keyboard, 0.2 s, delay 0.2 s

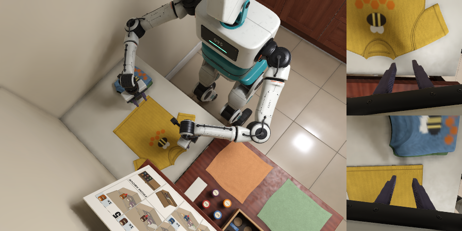R -323 1266 523, 1 100 0, 80 0 60, 46. L -51 1266 284, 0 100 0, 54 0 84, 46. Base. Camera 1348, -10 94 32, 99 11 0

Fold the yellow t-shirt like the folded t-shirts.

R> a3 f5 w4 q4 L> a10 f5 w6 e4
